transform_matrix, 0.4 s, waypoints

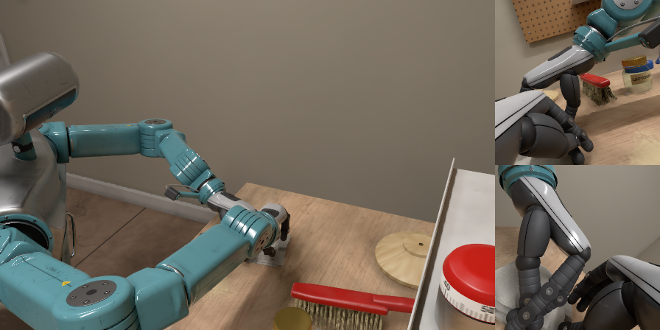R 597 -209 33, 23 25 -94, 63 70 34, 25, tips 15 27 124, 21 66 126, 4 67 125. L 530 -209 22, -6 -55 -83, -79 54 -30, 0, tips 14 -62 118, 22 -46 124, 5 -41 122. Camera 330 -939 642, 25 84 -48, 95 -31 -5
right matrix: -0.743 0.629 0.230 0.597 0.670 0.699 0.251 -0.209 -0.003 0.340 -0.940 0.033; gripper: 0.025; thumb: 0.015 0.027 0.124; index: 0.021 0.066 0.126; middle: 0.004 0.067 0.125
left matrix: -0.612 -0.788 -0.059 0.530 -0.637 0.536 -0.555 -0.209 0.469 -0.302 -0.830 0.022; gripper: 0.000; thumb: 0.014 -0.062 0.118; index: 0.022 -0.046 0.124; middle: 0.005 -0.041 0.122

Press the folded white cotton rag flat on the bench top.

right matrix: -0.742 0.629 0.230 0.596 0.670 0.699 0.251 -0.209 -0.003 0.340 -0.940 0.033; thumb: 0.015 0.026 0.124; index: 0.021 0.067 0.126
left matrix: -0.612 -0.788 -0.058 0.531 -0.637 0.535 -0.555 -0.211 0.469 -0.303 -0.830 0.022; thumb: 0.015 -0.045 0.125; index: 0.021 -0.050 0.125; middle: 0.004 -0.050 0.125
